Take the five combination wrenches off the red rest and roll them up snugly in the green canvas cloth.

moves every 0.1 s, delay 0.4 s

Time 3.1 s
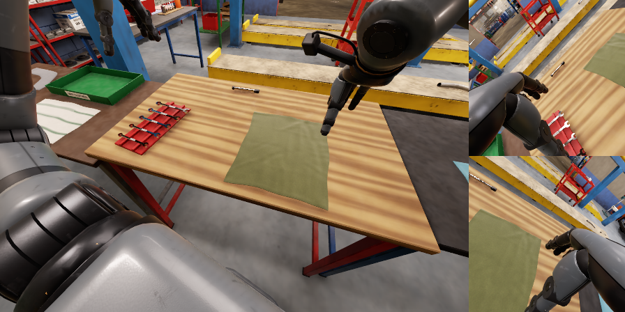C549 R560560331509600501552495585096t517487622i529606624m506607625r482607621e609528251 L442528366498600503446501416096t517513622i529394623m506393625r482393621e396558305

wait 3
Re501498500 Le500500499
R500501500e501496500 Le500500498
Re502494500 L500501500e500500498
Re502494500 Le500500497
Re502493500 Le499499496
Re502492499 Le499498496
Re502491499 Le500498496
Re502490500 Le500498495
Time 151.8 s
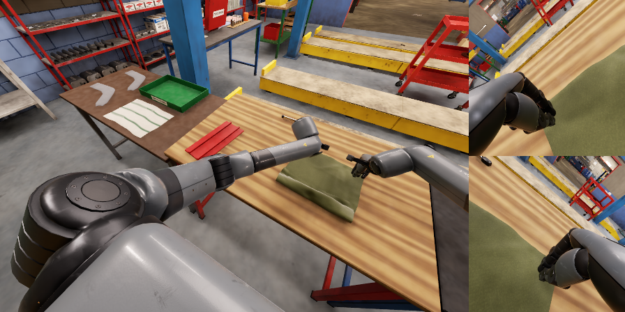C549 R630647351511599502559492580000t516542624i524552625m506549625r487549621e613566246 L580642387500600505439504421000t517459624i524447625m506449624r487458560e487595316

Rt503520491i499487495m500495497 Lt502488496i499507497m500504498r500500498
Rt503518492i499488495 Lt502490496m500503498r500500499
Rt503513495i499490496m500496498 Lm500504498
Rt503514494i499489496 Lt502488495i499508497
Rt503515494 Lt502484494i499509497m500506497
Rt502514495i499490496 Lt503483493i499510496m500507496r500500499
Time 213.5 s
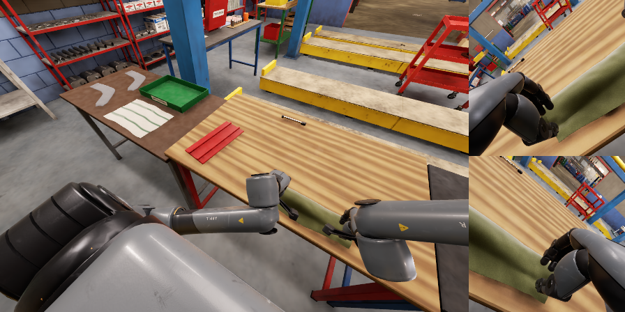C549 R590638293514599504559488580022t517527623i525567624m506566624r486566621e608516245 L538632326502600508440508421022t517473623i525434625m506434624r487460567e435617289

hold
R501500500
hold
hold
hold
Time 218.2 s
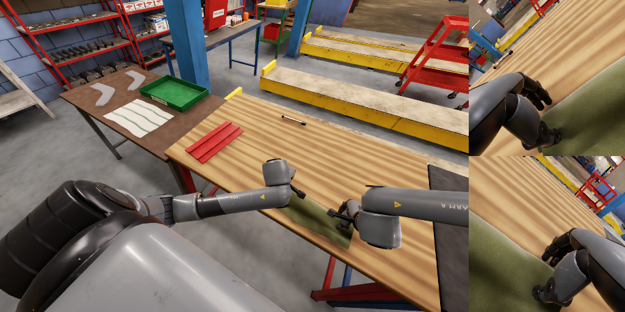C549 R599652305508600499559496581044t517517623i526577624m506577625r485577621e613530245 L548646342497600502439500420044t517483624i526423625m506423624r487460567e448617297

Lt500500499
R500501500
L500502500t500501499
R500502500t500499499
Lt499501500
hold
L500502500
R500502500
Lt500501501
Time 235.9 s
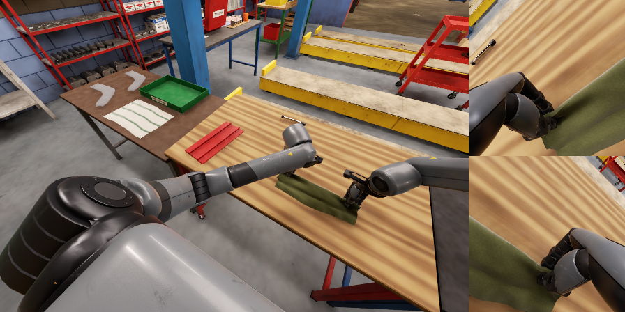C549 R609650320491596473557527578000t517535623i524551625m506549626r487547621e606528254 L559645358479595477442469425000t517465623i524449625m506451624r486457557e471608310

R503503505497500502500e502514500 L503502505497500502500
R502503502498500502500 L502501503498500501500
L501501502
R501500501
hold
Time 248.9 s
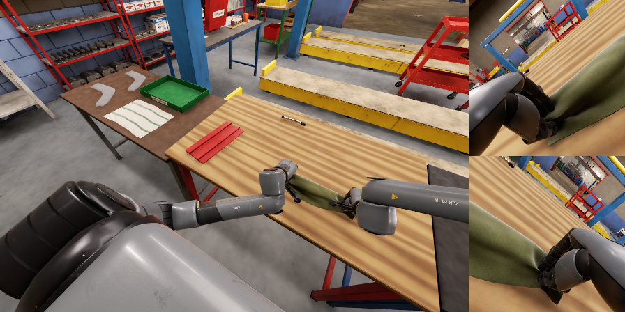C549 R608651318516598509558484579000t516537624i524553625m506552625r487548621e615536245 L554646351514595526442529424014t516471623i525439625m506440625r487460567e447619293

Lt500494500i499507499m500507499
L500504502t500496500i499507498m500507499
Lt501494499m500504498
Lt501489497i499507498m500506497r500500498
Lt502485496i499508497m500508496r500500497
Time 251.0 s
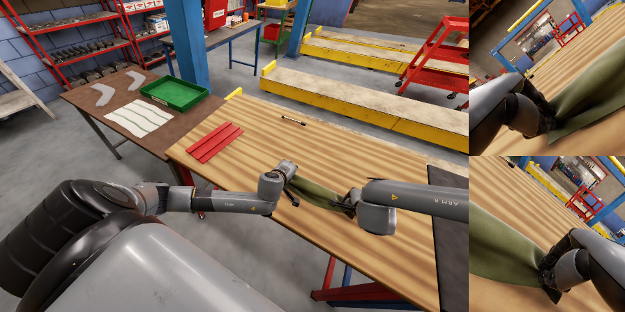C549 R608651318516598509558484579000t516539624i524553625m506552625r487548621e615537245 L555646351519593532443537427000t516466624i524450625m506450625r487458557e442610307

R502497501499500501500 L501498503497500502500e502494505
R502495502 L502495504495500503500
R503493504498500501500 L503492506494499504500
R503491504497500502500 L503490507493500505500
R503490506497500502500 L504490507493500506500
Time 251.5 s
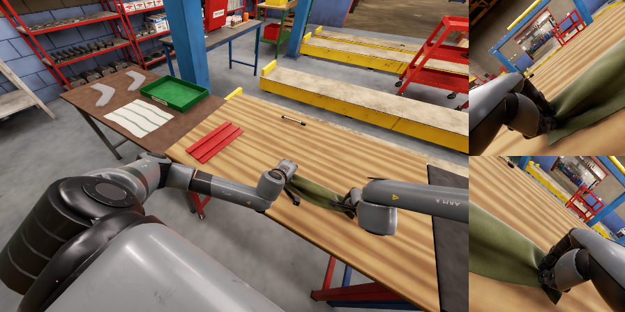C549 R608651317516598509558484579000t516539624i524553625m506552625r487548621e615536245 L554646352518593531444536426000t516466624i524449625m506450625r486457556e443598320

R504491507496500503500 L505491507492500506500
R505493507496500503500 L506492507492500506500
R506494507496500503500 L507493508492500506500
R506495508495500503500 L507494509492500506500
R507496509495500504500e499500502 L506495510493500506500
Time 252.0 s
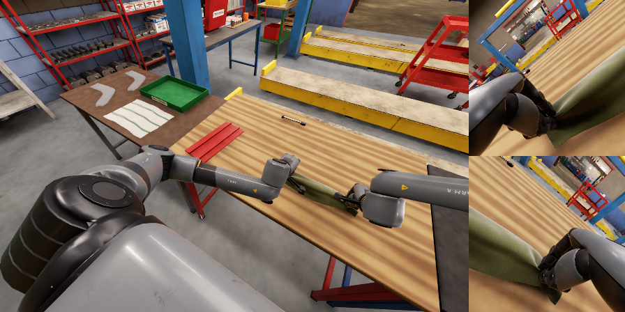C549 R609648319513599505559489580000t516540624i524553625m506552625r487548621e614532244 L556643355510597521441523422000t516466624i524449625m506450625r486457556e446594324

R507498509495500504500e501505500 L507497510493500506500
R507499509494500504500e502508500 L507498510492500506500
R507500509494500505500e502509501 L507500510492500506500
R507501509494500505500e501510503 L507501510492500505500
R506503509494500505500e500512504 L507503510492500505500
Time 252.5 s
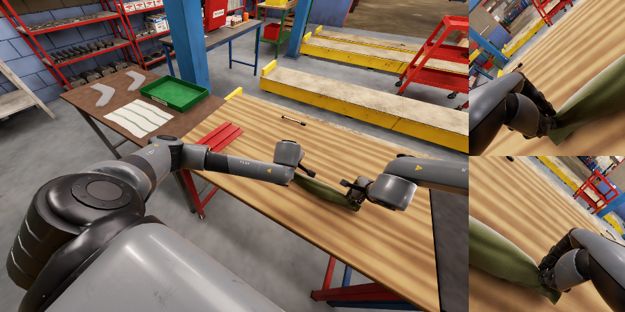C549 R612645323507600496560499580000t516540624i524553625m506552625r487548621e612530246 L559640359499600506440504420000t516466624i524450625m506450625r486457556e454589328

R506503510494500505500 L507503510493500506500
R507503510494500505500 L507503510493500506500
R507504509494499505500 L507504510493500505500
R507506508494499504500 L506505509493500505500
R506506508494500504500 L505506509493500505500
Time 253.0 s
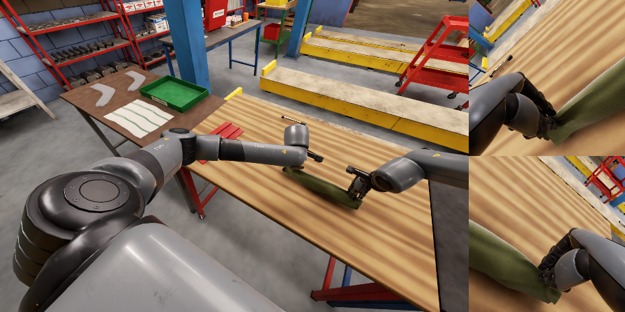C549 R615646327498599484559514579000t516540624i524553625m506552625r487548621e613535248 L563641365488599490441485421000t516466624i524450625m506451625r486457556e464585330

R505506508494500504500 L505506509494500505500
R506506508495500504500 L506506509494500505500
R506506508495500505500 L506506509494500505500
R506507508494500505500 L506507509494500505500
R505506507494500504500 L506506508494500504500
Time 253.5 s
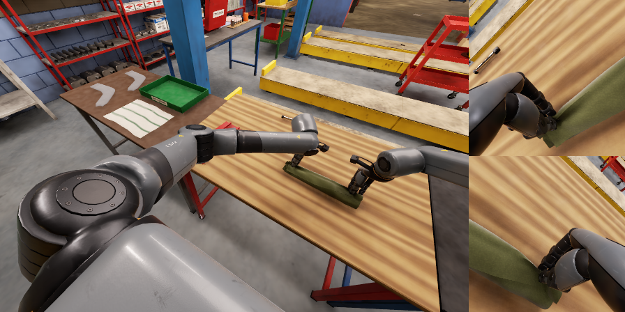C549 R618648332489595472557529577000t516540624i524553625m506552625r487548621e612545251 L567644370478595477443468424000t516466624i524450625m506451625r486457556e476582330

R504505506495500503500 L505505506495500504500
R503504504497500502500 L501510499495501504500e539483480
R502502503498500502500 L500506501497500503500e536479479
R502501502 L501495507501499500500e523485486
R501501501 L501495507e508495494
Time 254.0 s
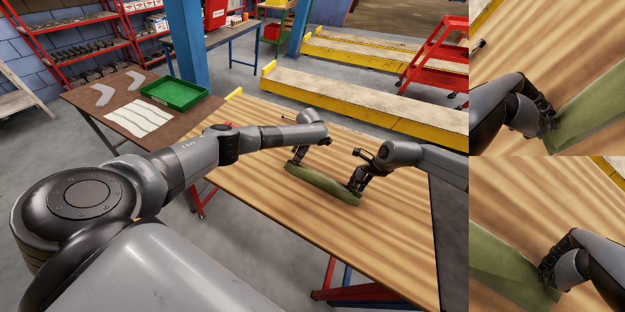C549 R620652335481590462554542573000t516540624i524553625m506552625r487548621e607556257 L570648374470589465446454429000t516466624i524450625m506451625r486457556e493578324

Rt505531485
hold
hold
hold
R500498499t505530486i499482491m500491495r500501500 L500498500t505466485i499517492m500514491
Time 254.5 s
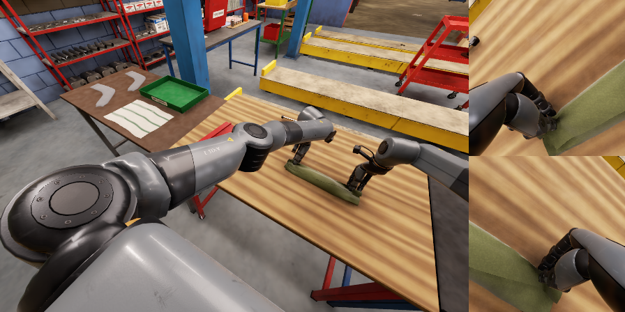C549 R621654337478588458552547572000t516540624i524553625m506552625r487548621e603561260 L571650376467586462448449431000t516466624i524450625m506451625r486457556e508570316

R500496500t503516493i499492496m500500498r499508501 L500496501t503479492i500505498m500503496r500501503
R500494500t501495499i501510500m500512500r498518501 L500495501t501500498i501488500m500486500r500500506e498497504
R500493500t501482500i502517500m500519500r498521500 L501495501t500513499i502481500m500478500r500500507e495497506
R500493500501500499500t501479501i502517500m500517500 L502494501501500499500t500516500i502482500m500480500r500501506e484497517
R500493500503500498500m500509500r499508499 L501492501503500498500i501487499r500501504
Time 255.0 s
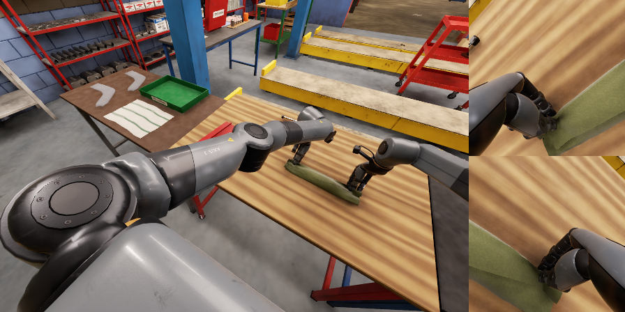C549 R621653336478588458552546572000t516540624i524553625m506552625r487548621e603561260 L571649376467586462448449431000t516466624i524450625m506451625r486457556e508570316

R500491500506500496500t500495500 L499490500506500496500t500504500i500495499m500497500r500501503
R499489500508500494500i500501500 L498490498508500494500r500501502
R498488497510500493500r500501500 L497489496510500492500
R497488495511500492500 L497488494511500492500
R495489493511500492500 L496489492510500492500
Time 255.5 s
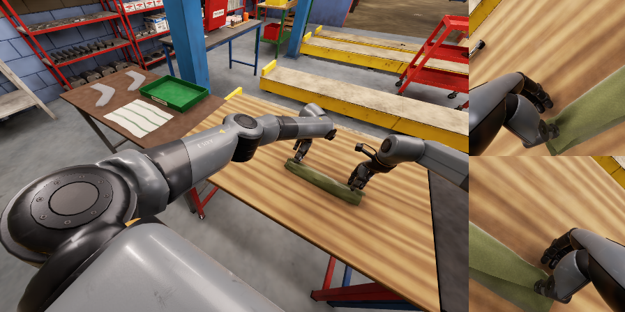C549 R621650336480590460553544572033t517522624i526571625m506572625r485570621e605557258 L571646376468588464447452430033t517478623i526429625m506428624r487459565e501568323

R493491491511500493500e504470490 L494492489510500492500
R491494488511500493500e500469493 L491494487511500492500
R489495486511500492500e498471495 L490496485511500492500
R489497484511501492500e498478495 L489498484510500492500
R489499484510501493500e501487493 L489501484510500492500
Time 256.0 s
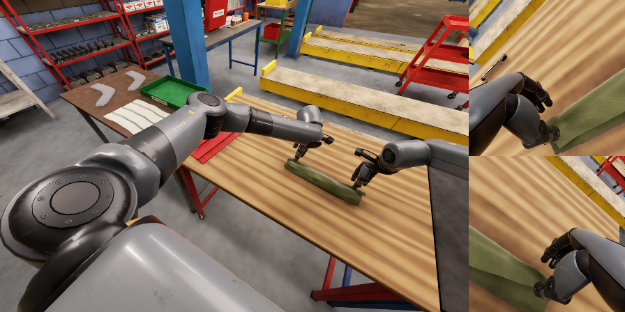C549 R621643336493597478558522579035t517521623i526573625m506572625r485572621e612543251 L570639375480596482442473423034t517479623i526428624m506428624r487460567e480563335

R491501486510500493500 L491502486510500493500
R494501490509500493500 L493503489509500494500
R496503493507500495500 L494504492507500495500
R497504495505500497500 L495504495504500497500
R498503498502500498500 L498503498502500499500
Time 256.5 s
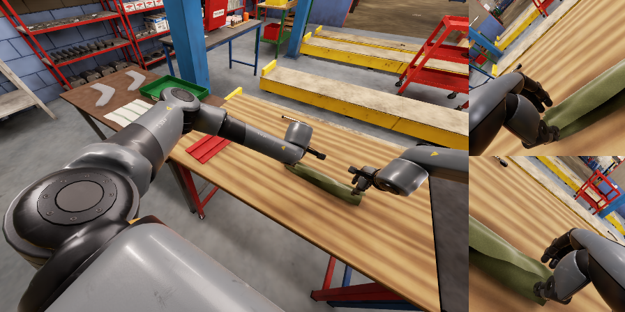C549 R617641329507600499559497581035t517521623i526573625m506572625r485572621e612530246 L565636367495600502440499420034t517479623i526428624m506428624r487460567e465563338

hold
hold
hold
hold
L500499499
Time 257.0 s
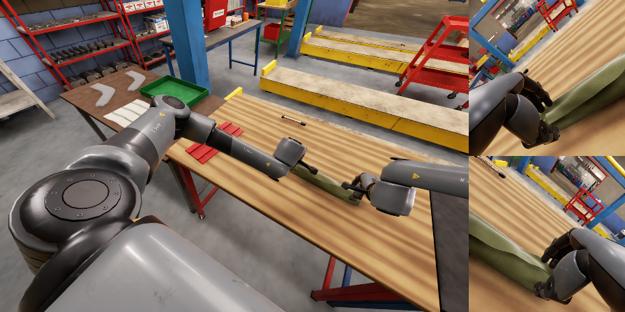C549 R614642326515598511558483580035t517521623i526572625m506572625r485572621e614531244 L562637363503599513441513420034t517479623i526428624m506428624r487460567e459567337

R499499499
R499500498 L499500498 B502500500
R498500496 L497500497 B504500500
R497500495 L497500495 B506500500
R496500494 L496500494 B507500500
R495500493 L495500493e496497501 B509500500
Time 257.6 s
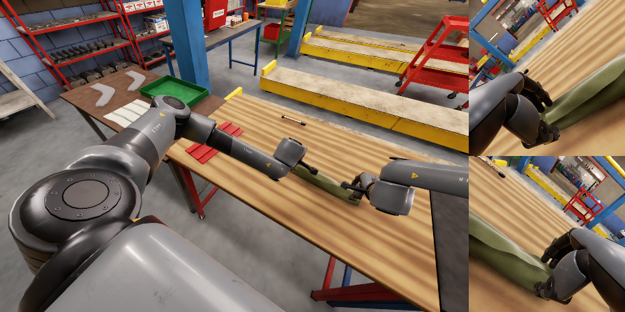C549 R614642326515598510558483580035t517521623i526572625m506572625r485572621e614531244 L562637363503599513441513420034t517479623i526428624m506428624r487460567e459567337

R494500491 L494500491e496497501 B511500500
R494500490 L494500490 B513500500
R494501488 L493501488 B514500500
R493501488 L493501488 B514500500
R492500487 L492500487 B515500500
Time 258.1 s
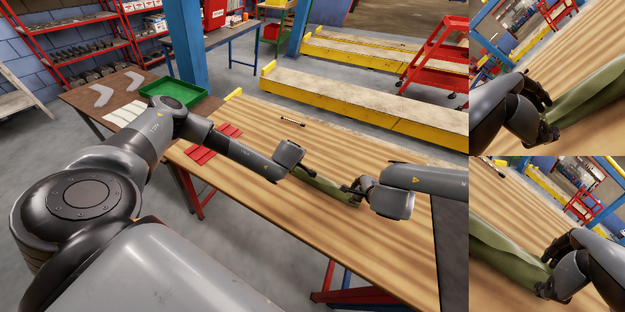C549 R612641323515598510558483580035t517521623i526572625m506572625r485572621e615530242 L560637360503599513441513420034t517479623i526428624m506428624r487460567e457566338

R492499486 L492500486 B516500500
R491500486 L492500487 B516500500
R491501487 L492500487 B516500500
R492500487 L492500487e494498500 B516500500
R493500487 L492501487e495498500 B515500500
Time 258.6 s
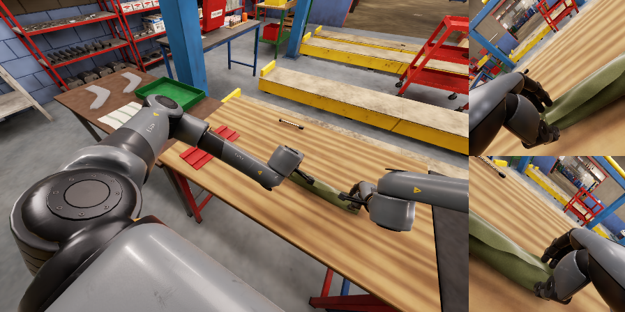C549 R609641317515598510558483580035t517521623i526572625m506572625r485572621e616530239 L556637354503599514441513420034t517479623i526428624m506428624r487460567e454567337

R492500488 L493500488 B514500500
R493500488 L493500488 B513500500
R494500489 L493500489 B513500500
R494500491e500498499 L494500491 B511500500
R495500493e499498500 L495500493 B509500500
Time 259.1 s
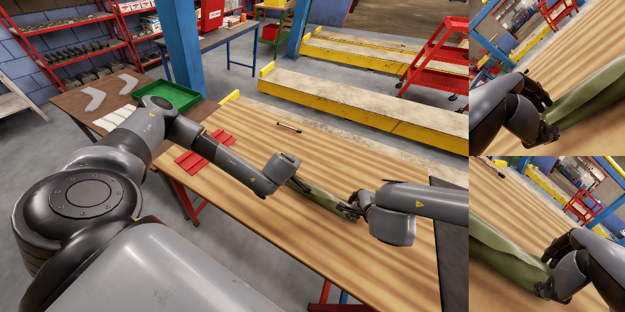C549 R604641310515598510558483580035t517521623i526572625m506572625r485572621e617529235 L552637346503599514441513420034t517479623i526428624m506428624r487460567e451567337

R496500494e500499499 L496500493 B507500500
R496499494 L497499494 B506500500
R498499496 L498499496 B504500500
R499500498
hold
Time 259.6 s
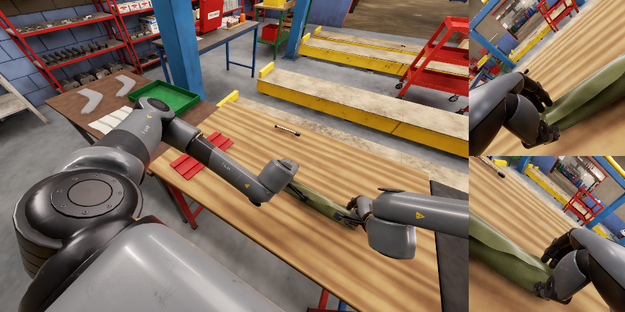C549 R601641304515598510558483580035t517521623i526572625m506572625r485572621e617529234 L548637341503599514441513420034t517479623i526428624m506428624r487460567e448568336

hold
Rt500501500i500498500m500499500r500499500 Lt500499500m500501500
R500501499r500497500 L500501500i500499500m500501500
R499502499t500508499i500495499m500497499 L500502500t501492499i500503500m500504499r500500498
R498503499501500499500t500503500i500498500m500497500 L500503499501500499500t500498500i500502500m500502500r500500499
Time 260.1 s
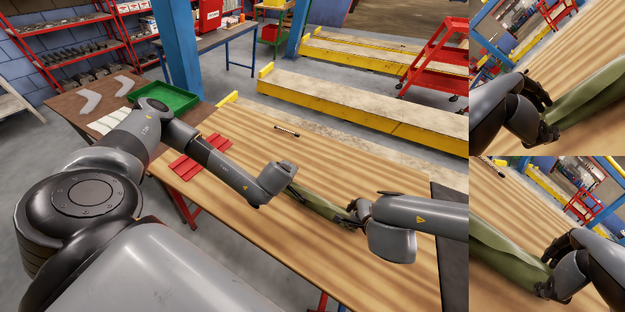C549 R600641303515598510558483580035t517521623i526572625m506572625r485572621e618529233 L548637340503599513441513420034t517479623i526428624m506428624r487460567e448568336

R497504498t500505499i500496499 L499504498501501498500t500495500i500502500m500502500
R497505498501500499500t500498500i500501500 L499505498501501498500t500501501m500500501r500500501
R497505498i500501500 L500504499t500497500i500502500m500502500
R497505498501500499500 L500504499501500499500t500502500i500501500m500499500
R498505498t500499501 L500505499501500499500m500499500
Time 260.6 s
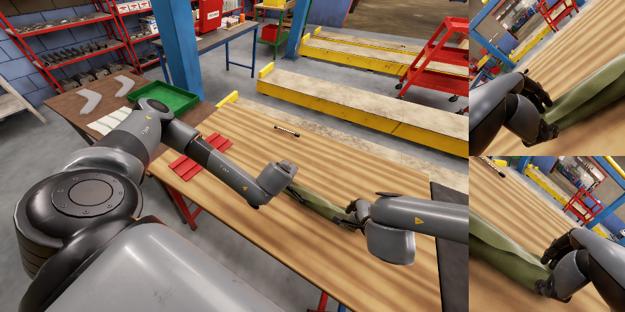C549 R600642302516598511558482579026t517526623i525569624m506570624r485569621e618530234 L548638340503599514441513420027t517474623i526429624m506431624r487460566e448569336

R499505498501500499500 L499505499m500499500
R499506498 L499504500500501499500
R499506498500500499500 L499504500
R499505499 L499505500501500499500
R499505499 L500505500
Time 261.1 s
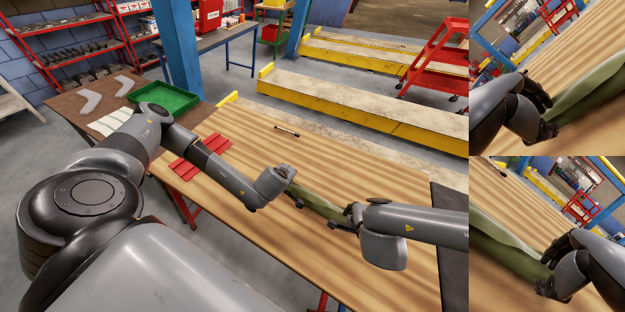C549 R598645301517598512558480579028t517524623i526569624m506569625r485569621e618532235 L547640339506599516441516421027t517474623i526431624m506431624r487460567e447571335

R500506499 L500505500
R500506499 L500504499
R500505499 L500504499
R499505500 L500505500
R499505500 L500505500
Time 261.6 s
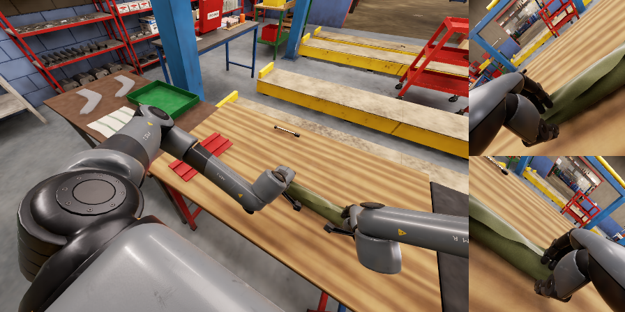C549 R598648301519597513557479579028t517524624i526569624m506569625r485569621e618535237 L547643339508598517440518422028t517475623i526431624m506431624r487460567e447572335

R500505500 L500505499
R501504499 L500504500
L500502500
Li500500501
hold
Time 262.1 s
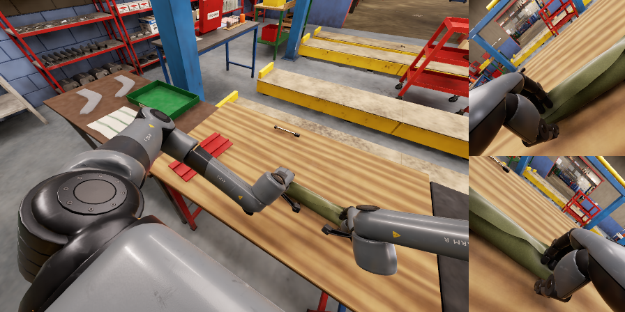C549 R598651300518597513557479579028t517524624i526569624m506569625r485569621e618537238 L547645339508598517440518422028t517475623i526431624m506431624r487460567e447574334

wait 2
Rm500501500
hold
L501501501
hold
L501501500
Ri500499501 Li500500499
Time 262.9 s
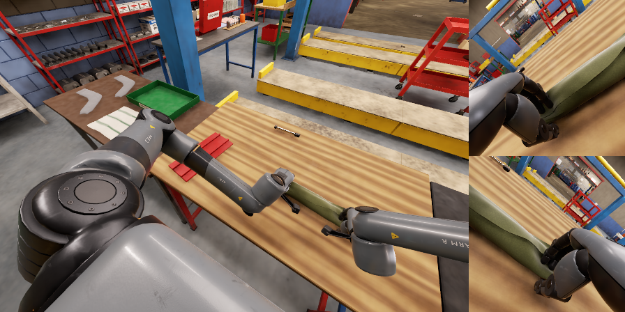C549 R598651300519597513557479579028t517524624i526569624m506569625r485569621e618538238 L547646339508598517440518422028t517475623i526431625m506431624r487460567e447575334

hold
Rm500499500
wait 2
R500502500i500499499 L500502500
hold
R501502500 L501503500i500500501
R501502500
Rm500501500 L500502501
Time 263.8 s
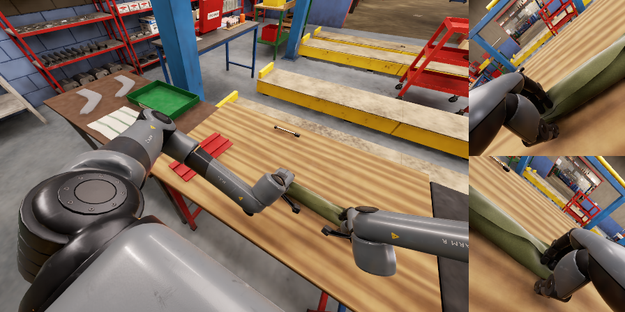C549 R598651300519597513557479579028t517524624i526569625m506569625r485569621e618538238 L548646339508598517440518422028t517475623i526431624m506431624r487460567e448575334

Rt499500500i500501500 L500503501i500499500
R501503501
hold
hold
Rt499500499 Lt500501501
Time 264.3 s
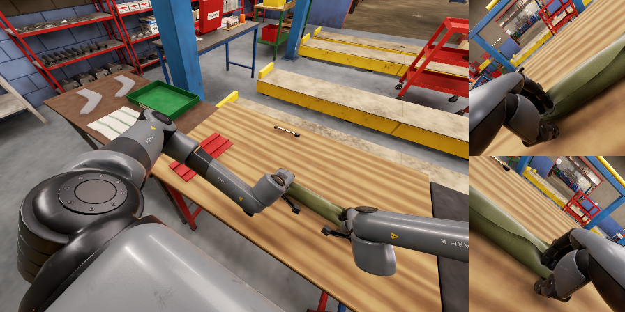C549 R598652300518597513558479579028t517524624i526569625m506569625r485569621e618538239 L548647339508598517440518422028t517475623i526431625m506431624r487460567e448575334

R501503501501500499500t500505500i500496500m500496500r500496500 L501503501t500497500i500504500m500504500
R502503502502500498500m500495500r500495500 L501503502501500499500t500496500i500505500m500505500
R502502503503500498500i500496500m500495500r500495500 L502503503503500498500t500495500i500505500
R502503503504500497500t500505500i500495500m500495500r500495500 L502503504504500498500t500496500i500505500m500505500
R502503503504500497500t500505500i500495500m500495500r500495500 L502503504505500497500t500496500i500505500m500505500
R503502504505500496500t500505500i500495500m500495500r500495500 L502503504505500497500t500496500i500505500m500505500
R503502505505500496500t500504500i500495500m500495500r500495500 L502503505504500497500t500496500i500505500m500505500
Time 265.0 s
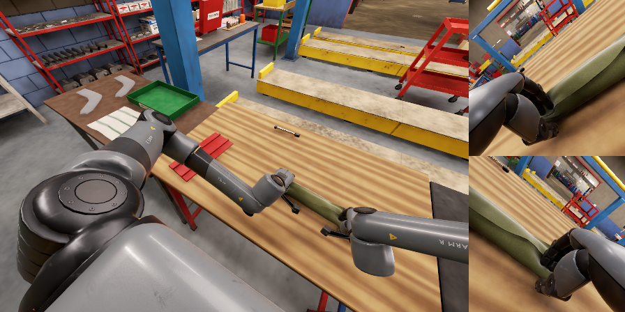C549 R598652301520597514557476579021t517528624i525566625m506566625r486565621e618539239 L548647339509598518440520422021t517472623i525434625m506435624r487460567e448576334

R503501506505501496500t500504500i500495500m500495500r500495500 L502503505504500497500t500496500i500505500m500505500
R503501504504501496500t500504500i500495500m500495500r500495500 L502502503505500497500t500497500i499505500m500505500
R503501502503500497500t500505500i499494500m500495500r500495500 L502502502504500498500t500496500i499506500m500505500
R502501501502500498500t500505500i499494500m500494500r500495500 L502502502502500499500i499506500m500506500
R501502502t500506499i499493499m500494499r500495500 Lt500495500i499507499m500506500
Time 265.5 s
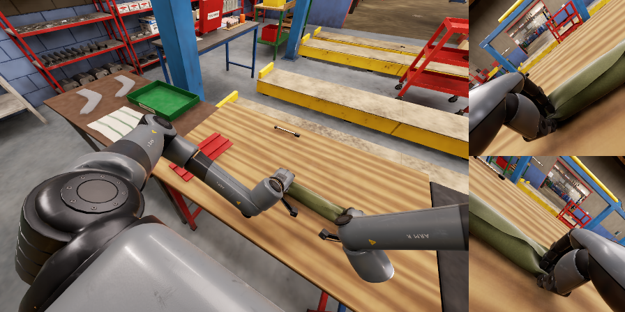C549 R599651302525594523556467576007t517534624i525559625m506558625r486558621e606531257 L549647341515596526442529424008t517466623i524442625m506442625r487460567e448578333

Rt500502499i499493498m500493499r500495500 Lt500499500i499507498m500507499
Rt501508498m500497498 Lt501493498m500504497
Rt501513496i499492497m500496497 L500504501t501488496i499507497m500506496r500500498
Rt501515495i499492497m500496497 Lt502485496i499508497m500507496r500500497
Lr500500497
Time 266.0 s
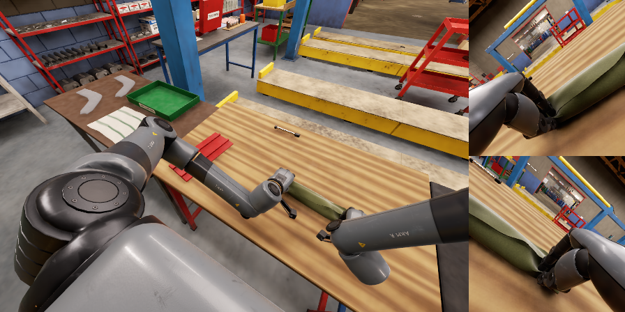C549 R600651303529592527555462574001t516536625i524553626m506553626r487550621e598531265 L550646341517594530443534426002t517466624i524448626m506447626r487460567e448579333

Lr500500497
Lr500500497
Lr500500497
Lr500500497
Lr500500497
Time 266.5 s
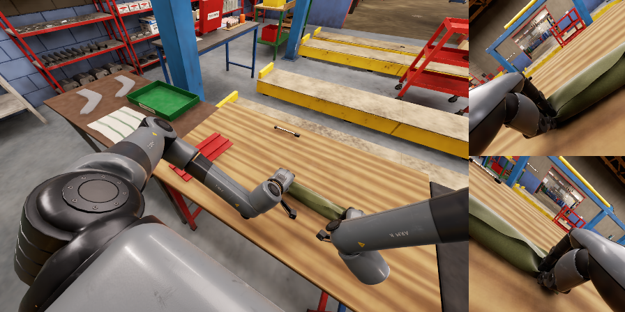C549 R600651304529592526555462574000t516536624i524553625m506552625r487547621e598531265 L549646341517594530443534426000t516465624i524449625m506449625r487460564e448580333

Lr500499497
Rt502520493i499488495m500494497e484496511 L500502502t502481494i499511496m500509496r500499499
R501500501499500501500t504529488i499482493m500491496 L500501502499499500500t504471488i499516493m500513492r500498500
R502498502498500501500t505534485i498480491m500489495 L500498503498499501500t505467484i498519491m500516490r500498500
R503495503497500502500t505534484m500489494 L501496504497499502500t505466484r500499499
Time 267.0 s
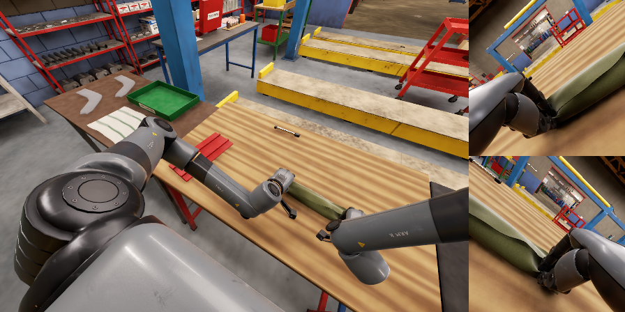C549 R600651304529592526555462574000t516536624i524553625m506552625r487547621e598531265 L549646341517594530443534426000t516465624i524449625m506449625r487460559e447580333

R505493503495500503500i498479490 L502494504497500503500
R505492504494500504500e504483491 L503491505495500504500r500500499
R505491507494500504500e507483488 L504490507494500504500
R506492508493500505500e506484488 L504491508494500505500
R506492508493500505500e504485489 L505493508494500505500
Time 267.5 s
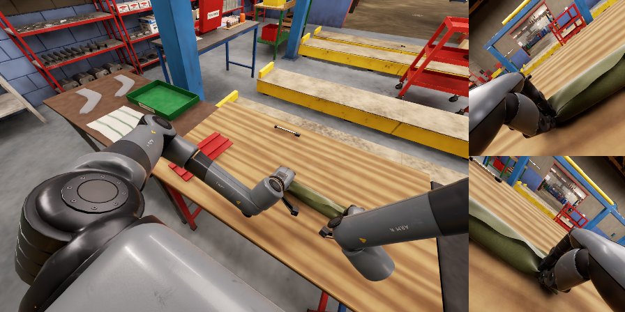C549 R600649304526594523556466576000t516538624i524552626m506553626r487547621e593526266 L549645342515595527443530424000t516463624i524449625m506450625r486457557e447578333

R507493508493500505500e503486491 L506493508493500505500
R507494509493500505500e501489493 L506494509493500505500
R507495509493500505500e498490495 L506494510494500505500
R507495509493500505500e497492497 L505496510494500505500
R507496510493500505500e497494499 L506496510493500505500
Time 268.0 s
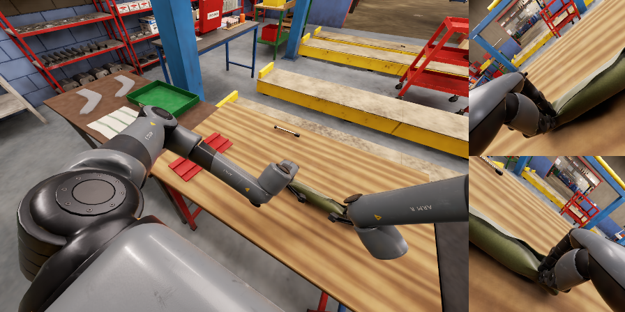C549 R603646307518598512558480579000t516539624i524551625m506553626r487547621e596519260 L552642345507599516441517421000t516463624i524449625m506450625r486457557e449573335

R507497510493500505500e500497498 L506497510493500505500m500515491
R508499509493499505500e506501495 L506498510494500505500
R508499510493499505500e511505493 L507498509494500505500
R508500510493500505500e513508493 L507499509493500506500
R508500511494500505500e514510492 L507500510493500506500
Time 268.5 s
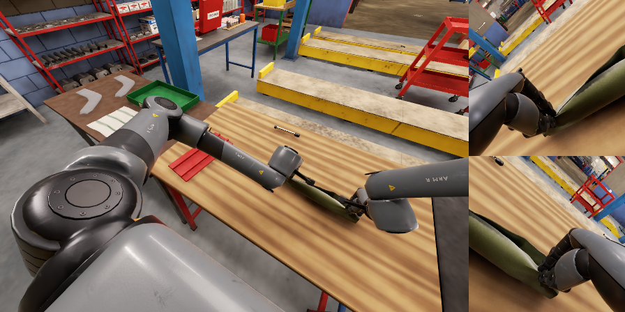C549 R606645312509600499559496580000t516539624i524551625m506553626r487547621e595514258 L555640350498600503440501420000t516463624i524450625m506450625r486457557e454567337

R508500511494500505500 L506501510494500505500
R507501512494500505500 L506502509494500505500
R507502511494499506500 L506502510494500505500
R507504509494499506500 L506503510493500505500
R507504509494500505500 L506504510493500505500
